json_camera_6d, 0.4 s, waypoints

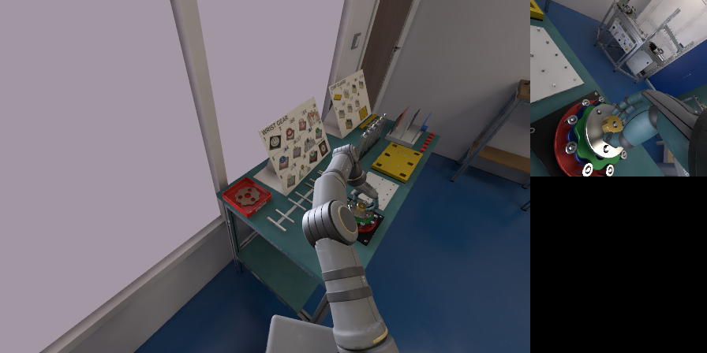R 350 103 759, 0 73 69, 85 36 -38, 30, tips 11 18 104, 21 61 106, 5 61 105. Base. Camera 1482, 0 -73 -68
{"arm": {"position": [0.350, 0.103, 0.759], "rotation": [0.526, -0.583, 0.619, 0.850, 0.361, -0.382], "gripper": 0.030, "thumb": [0.011, 0.018, 0.104], "index": [0.021, 0.061, 0.106], "middle": [0.005, 0.061, 0.105]}, "base": [0.000, 0.000, 0.000]}

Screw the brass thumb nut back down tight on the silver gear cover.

{"arm": {"position": [0.350, 0.104, 0.758], "rotation": [-0.468, -0.603, 0.647, 0.884, -0.316, 0.345], "gripper": 0.037, "thumb": [0.012, 0.014, 0.104], "index": [0.021, 0.064, 0.106], "middle": [0.005, 0.065, 0.105]}, "base": [0.000, 0.000, 0.000]}
